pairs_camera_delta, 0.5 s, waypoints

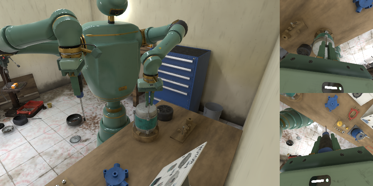R -218 -13 579, -1 88 47, 10 47 -88, 29. L 45 48 799, -1 89 46, -99 4 -11, 10. Base. Camera 676, 1 -88 -47

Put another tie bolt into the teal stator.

R: position x=+0 y=+0 z=+0 grip=-10 | L: position x=+0 y=+6 z=+4 grip=-10
